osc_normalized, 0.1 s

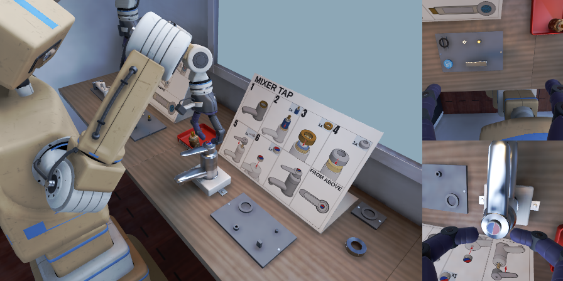R 400 -214 156, -3 -25 -97, -1 97 -25, 35, tips 0 -24 130, 0 28 133. L 382 149 271, 0 0 -100, 0 -100 0, 126, tips 0 75 146, 0 -74 147. Base. Camera -17 -727 677, 50 61 -62, 77 -64 0

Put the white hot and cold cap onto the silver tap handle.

[-0.003, -0.002, 0.009, 0.068, 0.006, 0.002, 0.51, 0.000, 0.000, 0.000, 0.000, 0.000, 0.000, -0.001, -0.005, 0.001, 0.000, 0.000, 0.000, -1.00, 0.000, 0.000, 0.000, 0.000, 0.000, 0.000, 0.000, 0.000, 0.000]
